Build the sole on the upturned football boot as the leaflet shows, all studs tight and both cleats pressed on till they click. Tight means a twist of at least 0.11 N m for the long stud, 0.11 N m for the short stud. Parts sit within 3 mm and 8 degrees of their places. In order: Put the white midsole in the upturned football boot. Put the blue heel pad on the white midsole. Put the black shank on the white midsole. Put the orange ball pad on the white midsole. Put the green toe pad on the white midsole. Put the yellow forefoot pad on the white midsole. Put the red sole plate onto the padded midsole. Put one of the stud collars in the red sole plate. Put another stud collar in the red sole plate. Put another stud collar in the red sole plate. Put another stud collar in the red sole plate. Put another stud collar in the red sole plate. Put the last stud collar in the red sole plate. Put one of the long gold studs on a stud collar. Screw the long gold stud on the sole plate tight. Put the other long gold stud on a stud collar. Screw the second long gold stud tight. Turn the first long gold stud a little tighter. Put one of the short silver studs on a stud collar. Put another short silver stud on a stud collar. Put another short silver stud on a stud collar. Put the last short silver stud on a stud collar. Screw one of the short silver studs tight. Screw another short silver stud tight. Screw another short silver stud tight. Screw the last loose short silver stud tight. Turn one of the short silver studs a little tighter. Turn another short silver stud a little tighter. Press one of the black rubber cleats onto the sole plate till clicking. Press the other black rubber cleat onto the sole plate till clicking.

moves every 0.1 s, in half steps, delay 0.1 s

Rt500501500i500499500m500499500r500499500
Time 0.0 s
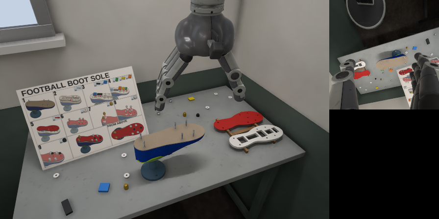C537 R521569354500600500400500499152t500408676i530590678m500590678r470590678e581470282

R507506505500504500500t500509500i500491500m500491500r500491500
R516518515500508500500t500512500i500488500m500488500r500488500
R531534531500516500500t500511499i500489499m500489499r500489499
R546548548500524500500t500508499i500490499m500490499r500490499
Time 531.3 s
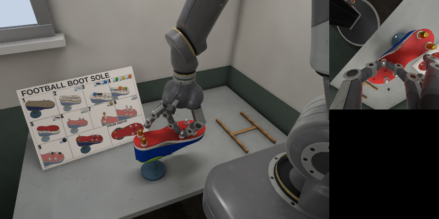C537 R514617378500600500413500549010t500481675i530608669m500515677r470607670e547469328

R500502500500592500500
R503500500500600500500
R503500500500602500500
R501502499500602500500
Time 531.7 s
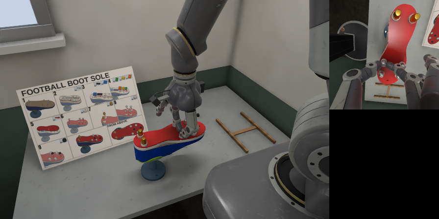C537 R514617378500600500456500590010t500481675i530609669m500515677r470609669e545469327

R501502499500600500500i500501499r500501499
R503500497500600500500m500494498
R503500497500602500500
R501502499500604500500i500501500
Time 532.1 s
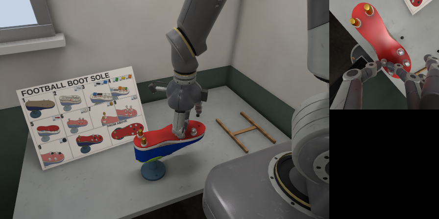C537 R514617378500600500541500591010t500482675i530610668m500515677r470610668e543469325

R500502497500604500500e479504486
R500500497500606500500
R503500497500606500500
R501502499500606500500
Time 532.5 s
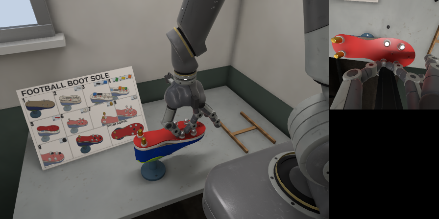C537 R514617378500600500594500533010t500481675i530611668m500515677r470610668e539470322

R500502497500606500500
R499502499500606500500t500504499m500496499
R499502499500606500500
R500502500500606500500e457514474
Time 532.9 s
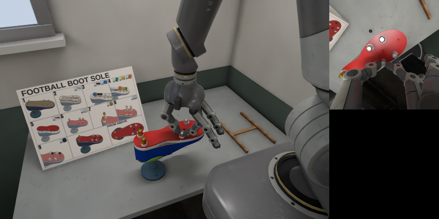C537 R514617378500600500589500454010t500481675i530611668m500514677r470610668e535471319

R500502500500604500500
R500502500500570500500
R500502500499526499500
hold
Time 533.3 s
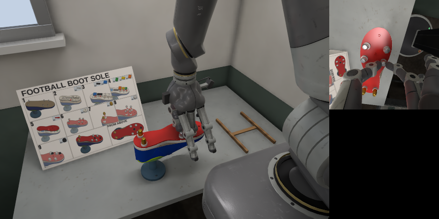C537 R514617378500600500545500411009t500481675i530611668m500514677r470610668e527474314

R501502499500498500500
hold
hold
R500500500500500500500
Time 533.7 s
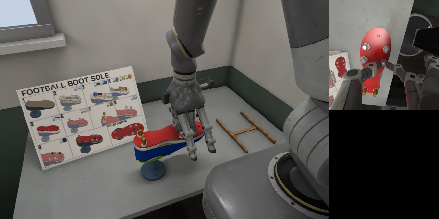C537 R514617378500600500545500411009t500481675i530611668m500514677r470610668e526474313

hold
hold
hold
R500500500
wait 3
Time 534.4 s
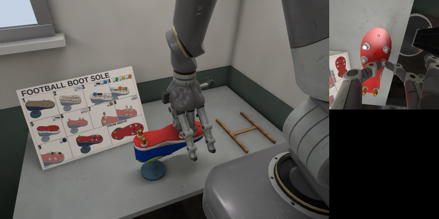C537 R514617378500600500545500411009t500481675i530611668m500514677r470610668e527474313

hold
R501502499500480500500t500502499m500497499
R503504500500456500500t500501500m500499500
R503502500500428500500t500499500m500501500
R501502501500404500500t500499500m500502500
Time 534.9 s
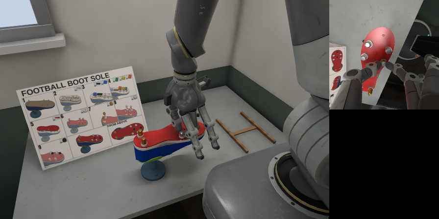C537 R514617378500600500559500419010t500481675i530611668m500514677r470610668e528473315

R501502501500394500500t500499500
R501502501500394500500
R500500500500394500500
R500500500500394500500
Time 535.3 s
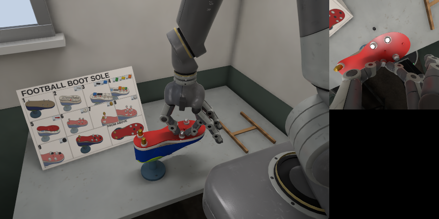C537 R514617378500600500600500493014t500479676i530611668m500516677r470610668e535471320

R500500500500394500500m500499500
R499500501500396500500
R499500501500396500500
R499500501500394500500
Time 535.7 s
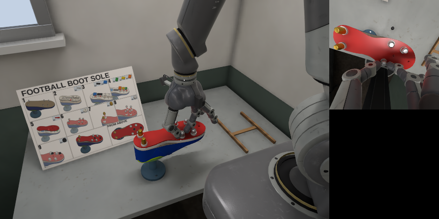C537 R514617378500600500580500560014t500479676i530611668m500517677r470610668e540470323

R499500501500396500500m500498499
R499500501500400500500t500501500
R499500499500400500500
R499500499500400500500m500498499
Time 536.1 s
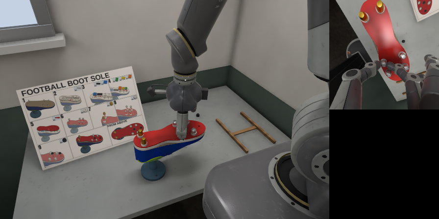C537 R514617379500600501513499599014t500479676i530611668m500516677r470610668e543470326

R499500499499400499500
R499500499499400499500m500497499
R501500499500400500500
R501500499500400500500
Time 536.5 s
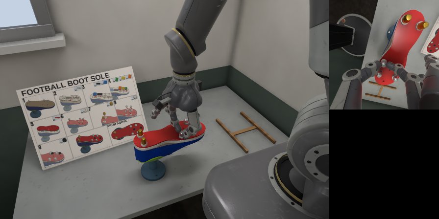C537 R514617378500600500433500574013t500480676i530611668m500516677r470610668e545469328

R501500499500426500500t500501499
R500500500500468500500
hold
hold
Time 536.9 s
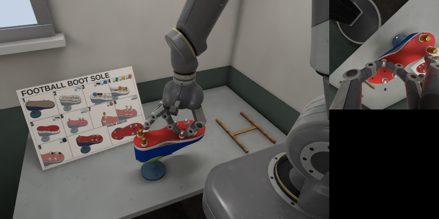C537 R514617378500600500408500538013t500480675i530611668m500516677r470610668e547469328

Ri500514489m500499500r500514489
Rt500504499i500510493m500494498r500510492
Rt500507498i500501500m500489496r500501500
Rt500508497i500492506m500488495r500492506
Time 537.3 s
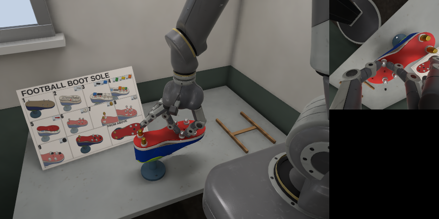C537 R514617378500600500408500539011t500481675i530621660m500515677r470620661e547469328

Rt500507498i500492506m500489496
Rt500503499i500496503m500496499r500492505
R500502500500506500500i500497502r500494504
R500502500499520501500t500502499i500498501r500497502
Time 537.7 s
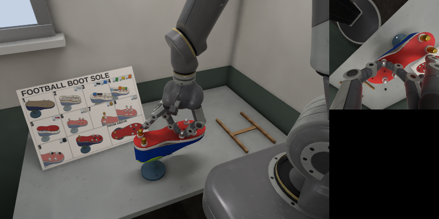C537 R514617378500600500408500539010t500482675i530612667m500514676r470611667e547469328

R500502500499538501500i500501499
R501502501499566499500i500500499r500502499e486502494
R500500500499590499500
R500500500500600500500
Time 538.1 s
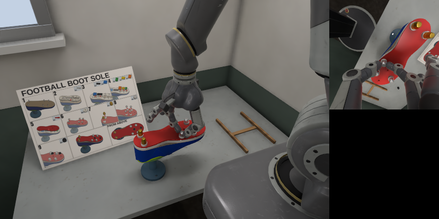C537 R514617378500600500424500565010t500481675i530611667m500515677r470608669e546469328

R503502500500602500500
R503502500500602500500
R501502499500602500500r500500499
R503502497500604500500
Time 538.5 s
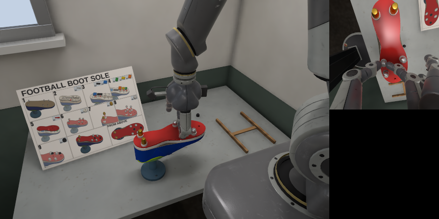C537 R514617379500600500491500600010t500482675i530610667m500515677r470610668e544470326

R503502497500604500500t500502500
R501502499500606500500e479502486
R503502497500606500500r500501500
R503502497499606499500
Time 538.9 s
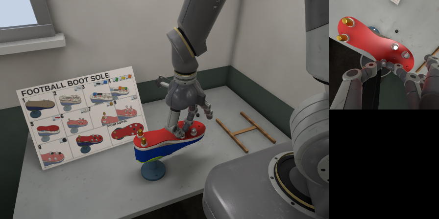C537 R514617379499600500566500575010t500481675i530610667m500515677r470610668e541470324

R503502497499606499500m500495498
R500502497501606499500t500503499
R500502497501606499500
R501502499500606500500
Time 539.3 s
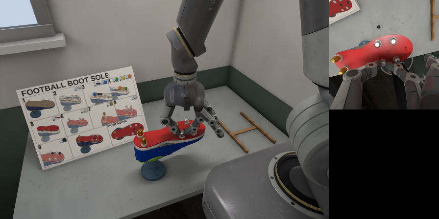C537 R514617378500600500600500494010t500481675i530610667m500514676r470611668e537471321

R500502500500606500500
R500502500500606500500m500496499
R501502499500604500500e456516472
R501502499500570500500
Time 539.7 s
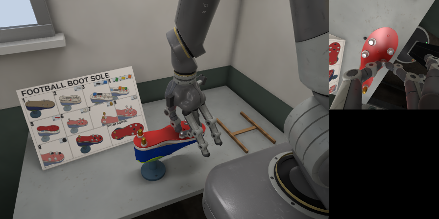C537 R514617378500600500571500430009t500481675i530610667m500514676r470611668e531472317

R500502500500526500500m500497499
hold
hold
R500500500500500500500
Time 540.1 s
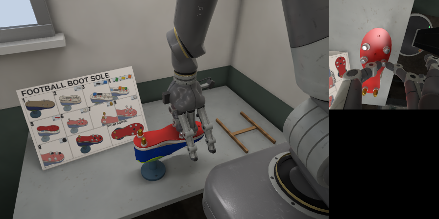C537 R514617378500600500545500411010t500481675i530610667m500514676r470611668e527474314

hold
hold
hold
R500500500500500500500
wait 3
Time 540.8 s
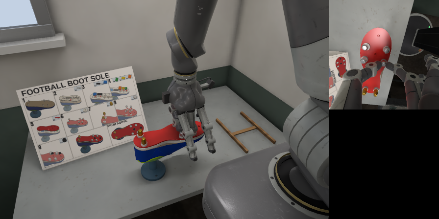C537 R514617378500600500545500411009t500481675i530610667m500514676r470611668e527474314

hold
R500502500499478499500t500502500m500498500
R501502499499454499500t500501500m500499500
R501502499500428500500t500499500m500501500
R501502499500406500500
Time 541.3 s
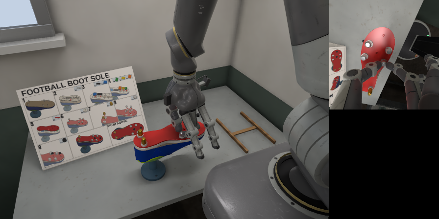C537 R514617378500600500565500424010t500481675i530610667m500514677r470611668e528473315

R500502500500396500500
R501502501500394500500
R500500500500394500500
R500500500500394500500
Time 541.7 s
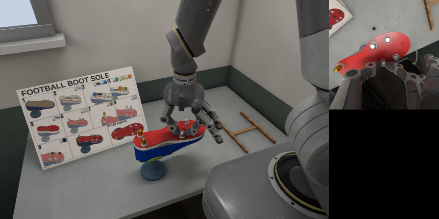C537 R514617378500600500598500482013t500480675i530610667m500516677r470611668e535471320

R500500500500394500500
R499500501499394501500m500498499
R499500501499394501500
R499500501500396500500t500501500
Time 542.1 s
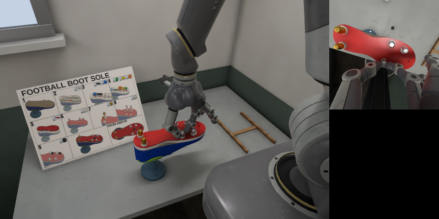C537 R514617378500600500580500560013t500480675i530610667m500516677r470611668e540470323

R499500501500396500500
R497500500500394500500m500497499
R497500500500396500500
R499500499500400500500m500496499
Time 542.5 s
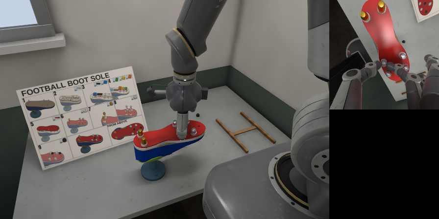C537 R514617378500600500511500599013t500480675i530610667m500516677r470611668e543470326

R499500499499400501500
R501500499499398499500
R501502499500400500500
R501502499500402500500m500496499
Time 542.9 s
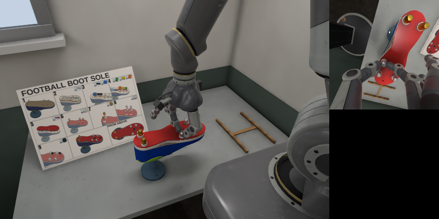C537 R514617378500600500431500572012t500480675i530610667m500515676r470611668e546469328

R503502500500430500500
R500502500499472499500t500501499
hold
hold
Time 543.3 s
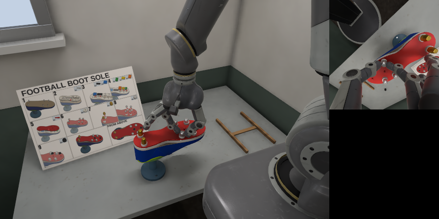C537 R514617378500600500408500538012t500480675i530610667m500515676r470611668e547469329

Rt500499500i500511492m500500501r500514489
Rt500503499i500512491m500497499r500512491
Rt500506498i500504498m500492497r500503498
Rt500508497i500494504m500488495r500492506
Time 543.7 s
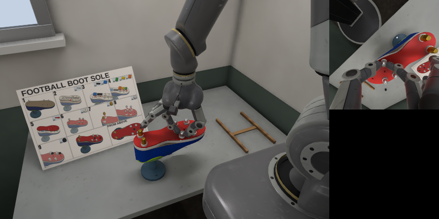C537 R514617378500600500408500539012t500480675i530620661m500515677r470621660e547469329

Rr500492506
R501500499t500507498i500492506r500492506
R501500499500502500500i500492505r500492505
R501500499500514500500t500504499i500492505m500492497r500492505
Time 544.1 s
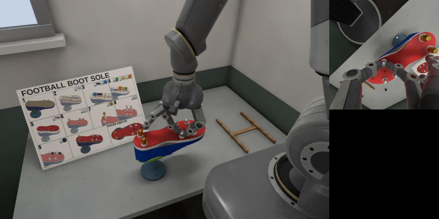C537 R514617378500600500408500539010t500482674i530612666m500514676r470613666e547469329

R501500499500528500500t500501500i500492505m500496499
R500500500500556500500i500498501r500498501
R500500500500584500500i500502499r500501499e486500491
R501502499500598500500i500505497r500503498
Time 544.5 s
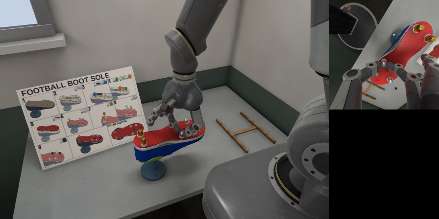C537 R514617378500600500425500567011t500481675i530604672m500515677r470605671e546469328

R501502499500600500500r500504498
R503500500500602500500i500503498r500503498
R503500500500602500500i500502499m500494498r500502499
R501500499500602500500t500502499m500495499
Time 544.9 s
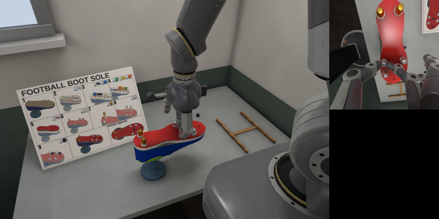C537 R514617378500600500493500600009t500482675i530609669m500514677r470609669e544469326

R501500499500600500500
R501502499500602500500
R501502499500604500500
R500502497500606500500e480504483
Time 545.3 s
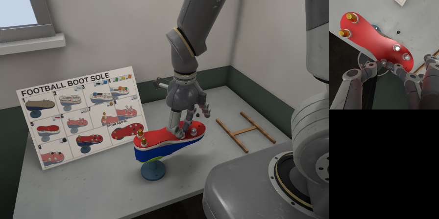C537 R514617379500600500558500581010t500482675i530610668m500515677r470610668e541470325

R502502496500606500500
R500502497500606500500
R499502499500606500500
R499502499501606499500
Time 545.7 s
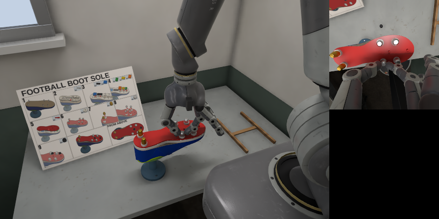C537 R514617378500600500600500503010t500481675i530610668m500514677r470610668e537471321

R500502500501606499500
R500500500500606500500
R500502500500606500500
R500502503500590500500
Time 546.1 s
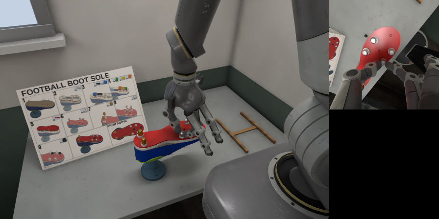C537 R514617378500600500571500429009t500481675i530610668m500513677r470610668e532472317

R501502501500548500500t500504499m500497499
R501502501
hold
hold
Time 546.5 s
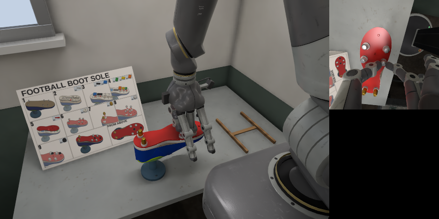C537 R514617378500600500545500411009t500482675i530610668m500513677r470610668e528473314

R500500500500500500500
hold
hold
Rm500496499
R500500500500500500500
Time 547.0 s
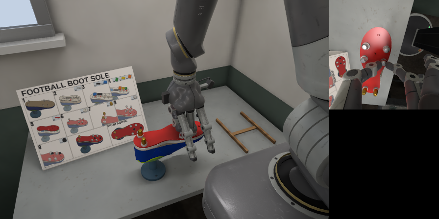C537 R514617378500600500545500411008t500482675i530610668m500513677r470610668e528473314

hold
hold
hold
Rt500503500m500497499
Rt500501500m500499500
Rt500499500m500501500
Rt500498500m500502500
Rt500498500m500502500
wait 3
R503488500500498500500
R503476500t500499499
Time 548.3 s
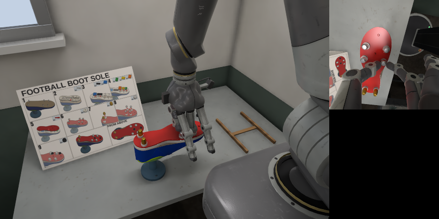C537 R514617378500600500545500411013t500480675i530610668m500516677r470610668e528473314

R503470500t500500499i500505497m500502500r500505497
R501472499t500499500i500510493m500503500r500509493
R500484500t500499501i500511492m500503501r500511492
Ri500509493r500509493
